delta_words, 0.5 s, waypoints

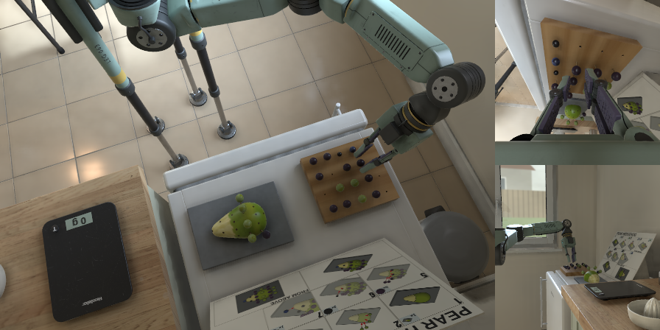R 218 765 274, -39 90 -19, 49 3 -87, 25. Base. Camera 1699, -6 94 32, 100 6 0

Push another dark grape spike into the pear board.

R right 1 down 24 away 3 tipnear 1 cw 2 tipright 2 B500500500
